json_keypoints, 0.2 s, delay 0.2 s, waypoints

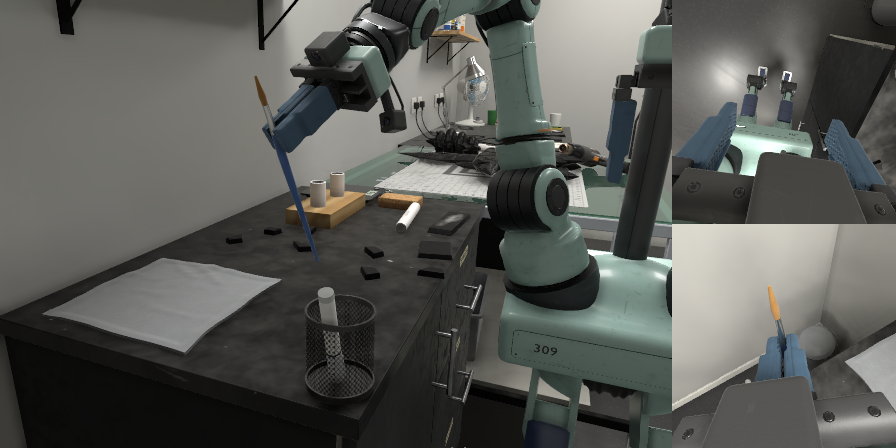R 374 -398 295, 75 -33 -57, -38 -92 4, 7. L 295 -36 271, 0 0 -100, 0 -100 0, 94. Camera 829 -145 355, -88 -38 -29, -39 92 1
{"right": {"points": [283.5, -358.3, 363.5, 379.1, -385.5, 295.0, 368.8, -410.7, 295.9]}, "left": {"points": [295.2, -36.3, 390.9, 295.1, -93.2, 270.9, 295.2, 20.8, 271.0]}}

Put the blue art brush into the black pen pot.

{"right": {"points": [299.3, -344.4, 353.8, 399.1, -377.8, 295.4, 391.1, -396.1, 295.5]}, "left": {"points": [295.1, -36.3, 391.0, 295.1, -93.3, 271.0, 295.2, 20.7, 271.0]}}
